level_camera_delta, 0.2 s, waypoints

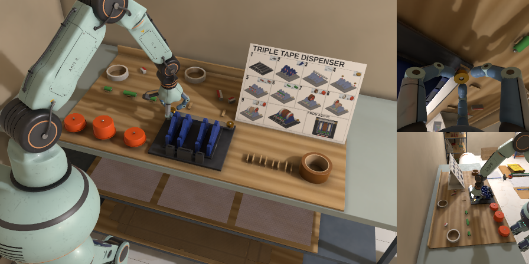R -67 988 1148, 6 98 17, 18 -17 97, 34, tips 0 -25 132, 21 12 133, -21 12 133. Base. Camera 1035, 2 69 72, 100 -3 0

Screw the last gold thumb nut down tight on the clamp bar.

R500501500495495501499t500500500i500500500m500500500
